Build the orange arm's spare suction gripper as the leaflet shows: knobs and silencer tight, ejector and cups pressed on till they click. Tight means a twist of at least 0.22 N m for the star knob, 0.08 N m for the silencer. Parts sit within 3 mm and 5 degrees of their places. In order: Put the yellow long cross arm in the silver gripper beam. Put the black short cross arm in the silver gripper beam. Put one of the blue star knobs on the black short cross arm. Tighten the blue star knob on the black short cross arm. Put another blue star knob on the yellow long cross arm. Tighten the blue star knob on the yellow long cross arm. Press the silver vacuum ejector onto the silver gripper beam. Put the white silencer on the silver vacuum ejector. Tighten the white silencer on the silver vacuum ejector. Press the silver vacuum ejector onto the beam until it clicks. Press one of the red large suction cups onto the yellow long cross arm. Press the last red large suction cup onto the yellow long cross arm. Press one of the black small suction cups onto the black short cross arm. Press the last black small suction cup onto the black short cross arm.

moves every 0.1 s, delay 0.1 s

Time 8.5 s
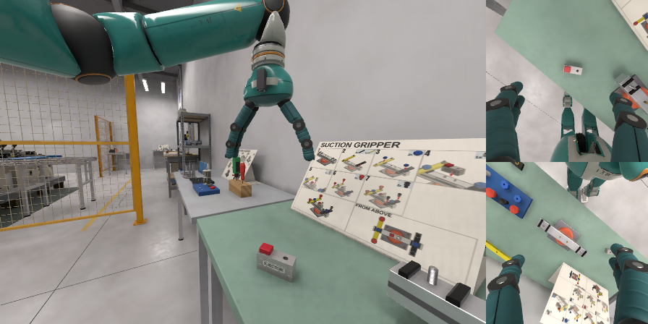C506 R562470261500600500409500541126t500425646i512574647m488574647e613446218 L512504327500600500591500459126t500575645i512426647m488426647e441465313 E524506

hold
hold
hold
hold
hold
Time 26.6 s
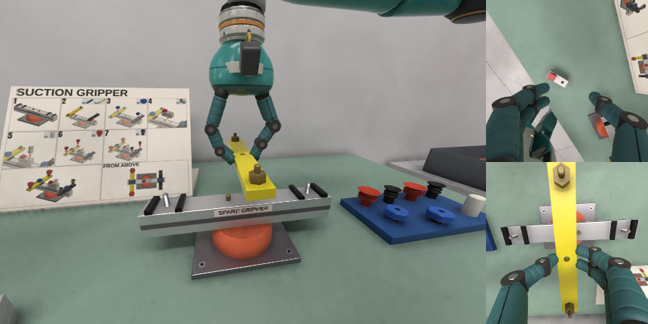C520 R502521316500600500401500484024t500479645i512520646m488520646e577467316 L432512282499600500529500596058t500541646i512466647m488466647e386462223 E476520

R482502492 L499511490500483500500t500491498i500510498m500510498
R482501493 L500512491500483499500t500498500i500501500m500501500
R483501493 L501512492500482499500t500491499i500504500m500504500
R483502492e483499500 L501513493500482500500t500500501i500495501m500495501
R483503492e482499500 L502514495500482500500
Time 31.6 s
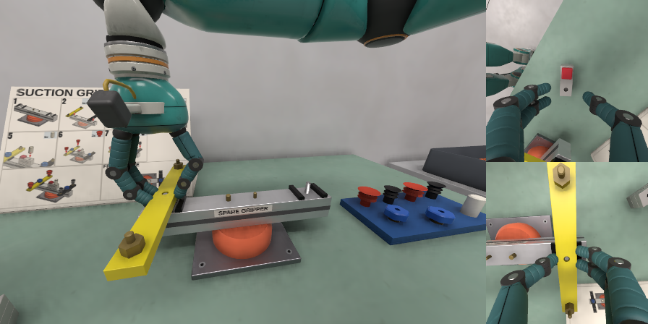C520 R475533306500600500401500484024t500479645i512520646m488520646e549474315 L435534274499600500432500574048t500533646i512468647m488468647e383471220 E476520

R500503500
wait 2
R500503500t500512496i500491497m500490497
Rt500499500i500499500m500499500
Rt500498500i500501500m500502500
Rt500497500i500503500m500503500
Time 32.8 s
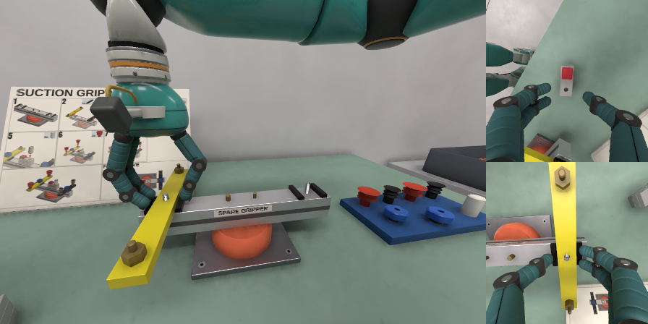C520 R475534306500600500401500484047t500467645i512532646m488531646e549474315 L435534274499600500432500574048t500533646i512468647m488468647e383471220 E476520

Ri500502500m500503500
Rt500501500i500498500m500498500
Rt500501500
Ri500497500
hold
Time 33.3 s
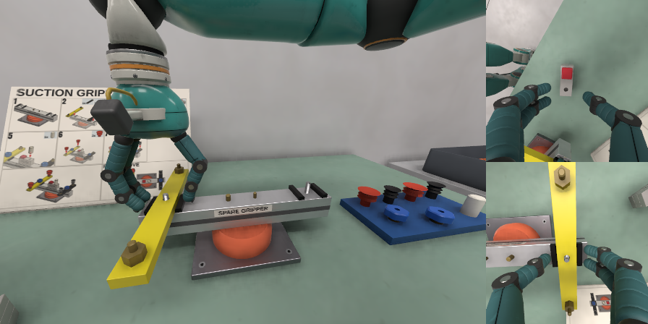C520 R475534306500600500401500484049t500467646i512533647m488533647e549474315 L435534274499600500432500574048t500533646i512468647m488468647e383471220 E476520

Ri500499500
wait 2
R500490500t500498500i500502500m500501500
R502479500
R506471501500502500500
R512472502500504500500m500501500
R526479503500507500500e525485503
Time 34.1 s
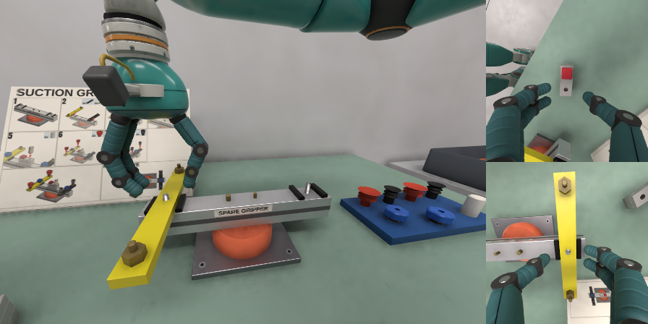C520 R476525306500600500401500486051t500465645i512534647m488533647e551469315 L435534274499600500432500574048t500533646i512468647m488468647e383471220 E476520

R539490504500511500500e539490504
R547496504500514500500e547495503
R550499504499514500500e549497500
R550499503499514499500
R550501503500514499500
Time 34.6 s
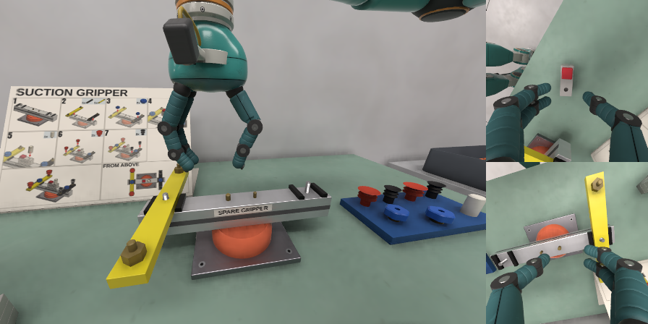C520 R496521308499600500400499505051t500465645i512534647m488534647e571465316 L435534274499600500432500574048t500533646i512468647m488468647e383471220 E476520

R550502503500514499500
R550502503499514500500
R551502502499514500500
R551502502500514499500
R550502502500514499500
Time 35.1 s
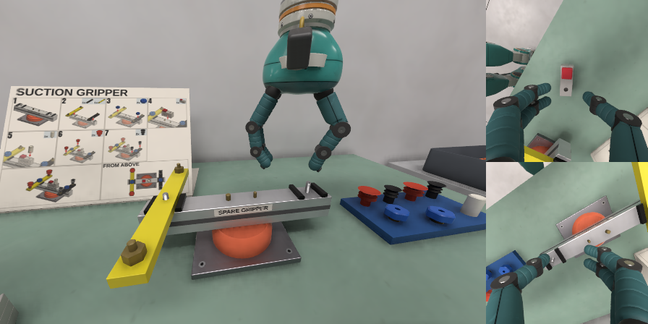C520 R526521309499600500406499534052t500465645i512534647m488534647e604462306 L435534274499600500432500574048t500533646i512468647m488468647e383471220 E476520

R549501503500514500500
R549501503500514500500
R547501501500513500500
R547503497499514499500
R547505494499515499500
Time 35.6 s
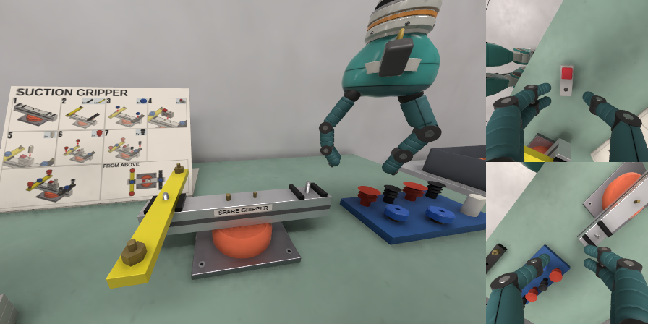C520 R550522310499600500416499555052t500465645i512534647m488534647e623457291 L435534274499600500432500574048t500533646i512468647m488468647e383471220 E476520

R546508490500515500500
R545511488500516500500
R544512487500516500500
R544512487500516499500e512482456
R543511487500515499500
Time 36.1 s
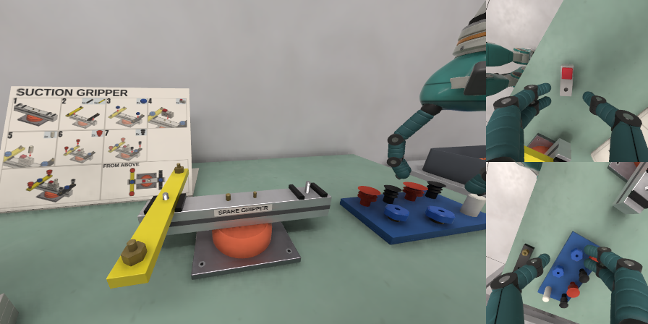C520 R575527305499600500436500576052t500465645i512534647m488534647e635446266 L435534274499600500432500574048t500533646i512468647m488468647e383471220 E476520

R542511487500515500500
R542512485500515500500
R543511484500516500500
R544512484500515500500
R546513485500515500500e497491473
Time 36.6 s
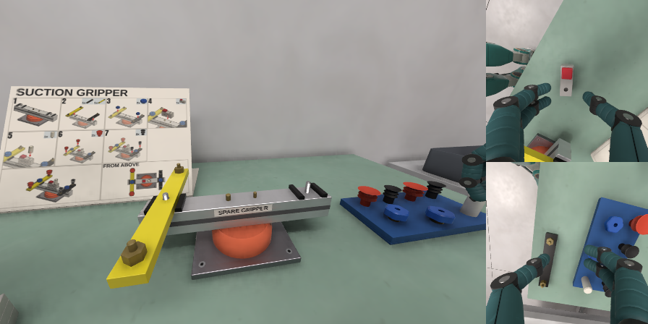C520 R598533297499600500460500592052t500465645i512534647m488534647e637437245 L435534274499600500432500574048t500533646i512468647m488468647e383471220 E476520

R541516487500514499500e498495483
R532519490500512499500e499498494
R517521494500507500500
R506519498500503500500
R500512500
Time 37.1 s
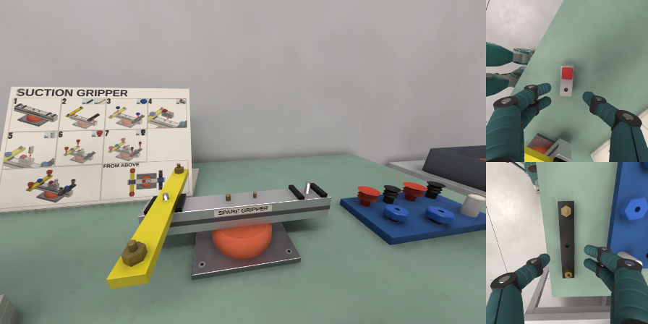C520 R617544291499600500482500598052t500465645i512534647m488534647e636435239 L435534274499600500432500574048t500533646i512468647m488468647e383471220 E476520

R500504500
hold
hold
hold
R499503501t500504500i500496500m500496500
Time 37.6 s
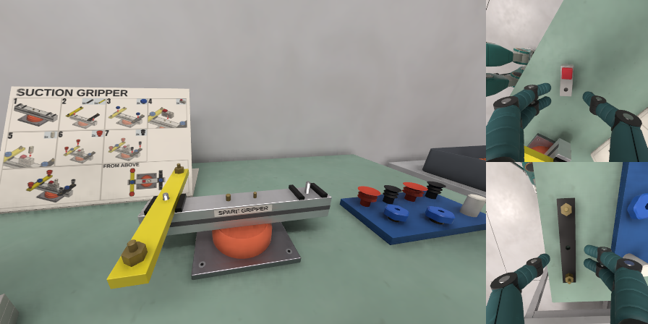C520 R617546291500600500482500598052t500465645i512534647m488534647e637435240 L435534274499600500432500574048t500533646i512468647m488468647e383471220 E476520

R499507501t500505499
R499512501t500503500i500497500m500497500
R499514501500501499500t500506499i500496499m500496499
R498514501t500500501i500499500m500499500
R499513500
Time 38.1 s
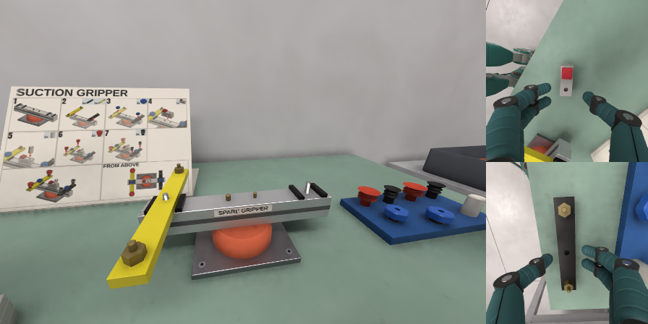C520 R616551291500600500483500599042t500471645i512529646m488529646e637437244 L435534274499600500432500574048t500533646i512468647m488468647e383471220 E476520

R500511500
R500508500t500499500
hold
hold
R500500500
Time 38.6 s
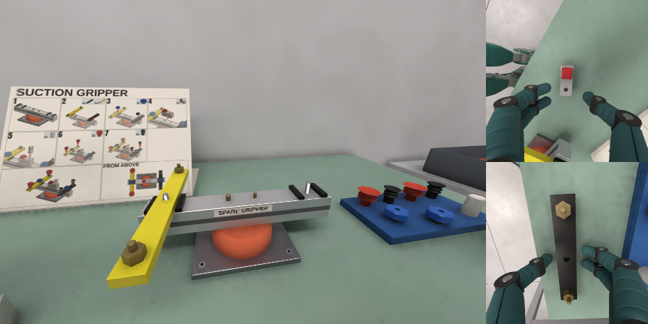C520 R616555291500600500483500599044t500469646i512530647m488530647e637439249 L435534274499600500432500574048t500533646i512468647m488468647e383471220 E476520

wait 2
Rt500505500i500495500m500495500
hold
Rt500505500i500495500m500495500
Rt500505500i500495500m500495500
Rt500505500i500495500m500495500
Rt500505500i500495500m500495500
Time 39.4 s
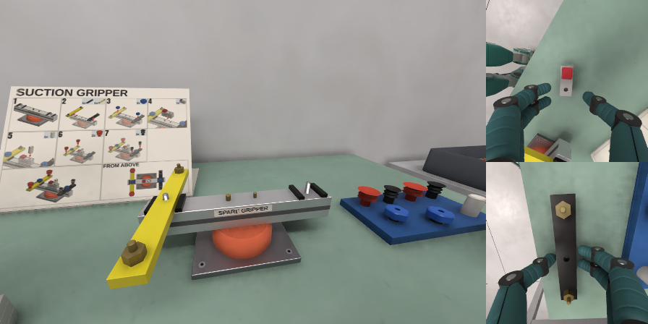C520 R616555291500600500483500599031t500475646i512524647m488523647e637439249 L435534274499600500432500574048t500533646i512468647m488468647e383471220 E476520

Rt500501500i500495500m500495500
Rt500502500i500499500m500499500
Rt500511496i500493497m500493497
Rt500521492i500486495m500486495
Rt500527487i500481492m500481492
Rt500525488m500481493
Rt500525489i500481493m500480493
hold
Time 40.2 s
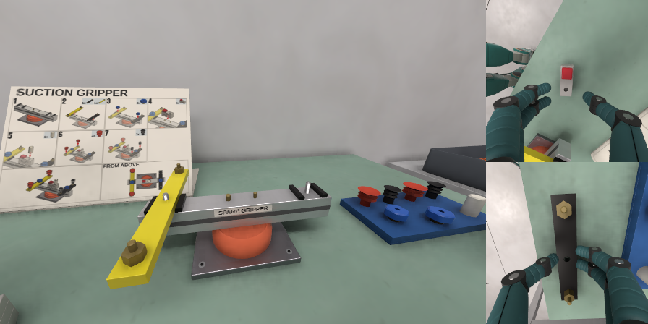C520 R616555291500600500483500599024t500479645i512520646m488520646e637439249 L435534274499600500432500574048t500533646i512468647m488468647e383471220 E476520

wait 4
R500498500
R500496500
R499494500
R499492499
R499490500
R500489500
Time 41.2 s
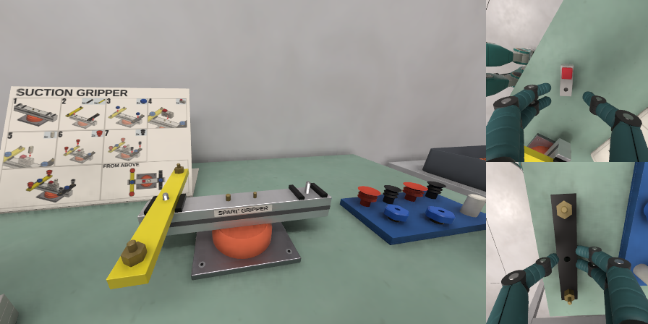C520 R616552291500600500483500599024t500480645i512520646m488520646e637438246 L435534274499600500432500574048t500533646i512468647m488468647e383471220 E476520

R500492500
hold
hold
hold
R499491500
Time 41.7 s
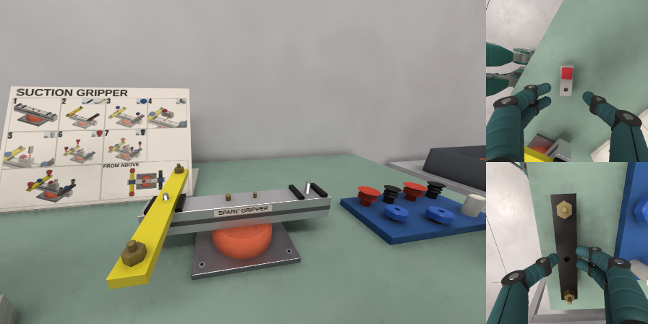C520 R616550291500600500483500599024t500480645i512520646m488520646e637437245 L435534274499600500432500574048t500533646i512468647m488468647e383471220 E476520

R498481500
R495471499e498494478
R492466498500499500500e498495476 L500500500
R488469501500496500500e498496482
R484477503499492500500
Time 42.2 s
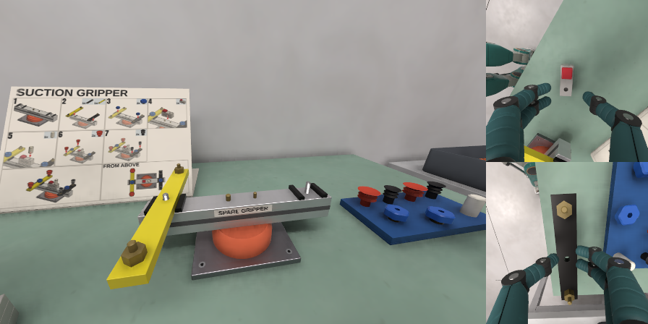C520 R613537291500600501482500598024t500480645i512520646m488520646e636434236 L435534274499600500432500574048t500533646i512468647m488468647e383471220 E476520

R478486507499487500500
R473491510500484501500
R471495511500483501500
R471496510500483500500
R471496509500483500500
